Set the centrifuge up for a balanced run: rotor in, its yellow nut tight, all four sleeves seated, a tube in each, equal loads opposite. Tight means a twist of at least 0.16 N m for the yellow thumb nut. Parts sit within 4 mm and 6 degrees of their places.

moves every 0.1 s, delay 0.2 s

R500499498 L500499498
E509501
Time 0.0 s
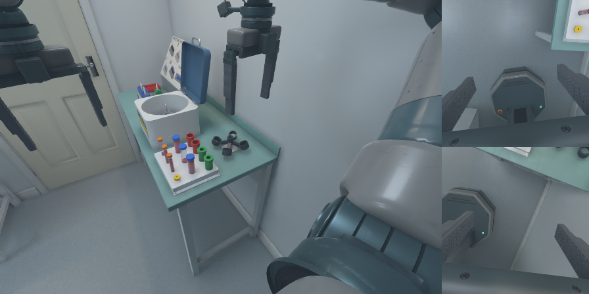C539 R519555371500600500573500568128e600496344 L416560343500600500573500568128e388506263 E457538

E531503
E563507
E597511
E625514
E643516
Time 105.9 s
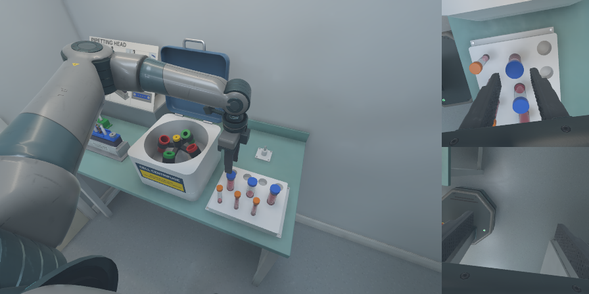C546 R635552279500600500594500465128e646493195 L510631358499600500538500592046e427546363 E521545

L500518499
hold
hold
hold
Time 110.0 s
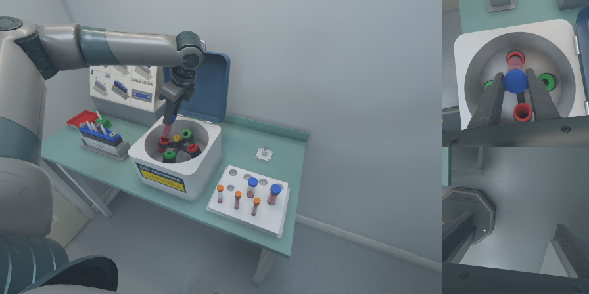C546 R635552279500600500594500465128e647493194 L455604391461591515537500593034e401532353 E521545

hold
hold
hold
hold
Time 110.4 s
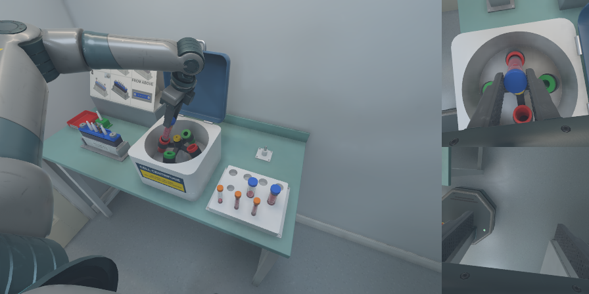C546 R635552279500600500594500465128e647493195 L455606391461591516538500593034e401533353 E521545

hold
hold
L500499499
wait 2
L498503499501500500500
L497506499
L494511500501500501500
L493515501e498504500
L490521503
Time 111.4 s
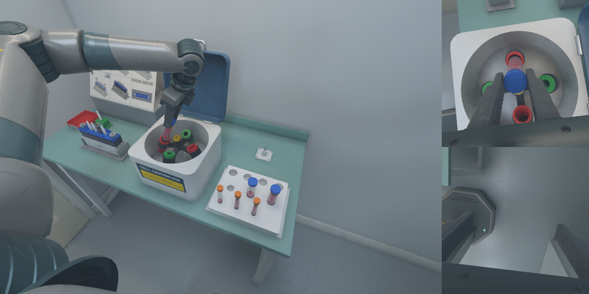C546 R635552279500600500594500465128e647493194 L455607391461591516538500593034e401534353 E521545

L487527504
L485531504
L485532505
L487529504
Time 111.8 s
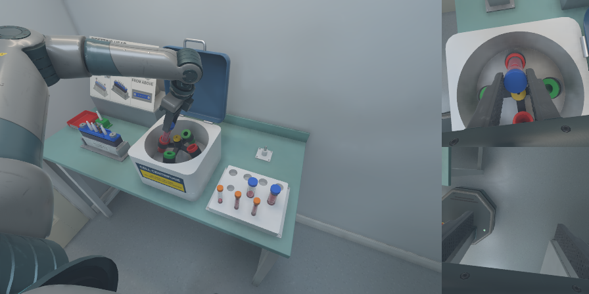C546 R635552279500600500594500465128e647493195 L452613392460590516537500593034e400536353 E521545

L489523503
L492517502
L494512501
L496507500
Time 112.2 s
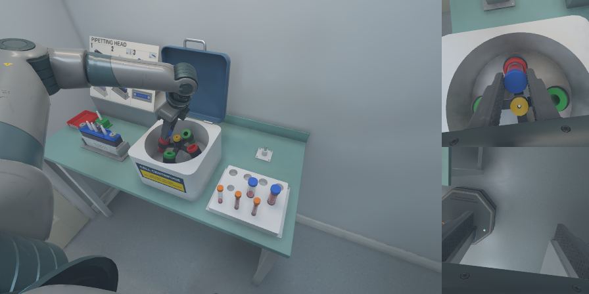C546 R635552279500600500594500465128e647493194 L448623394460590516537500593034e398541352 E521545

hold
hold
hold
L500499499500500500511
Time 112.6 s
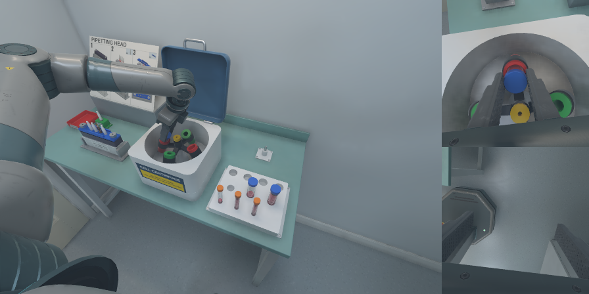C546 R635552279500600500594500465128e647493194 L446626394460590517538499593034e397543352 E521545

hold
hold
hold
L500497499
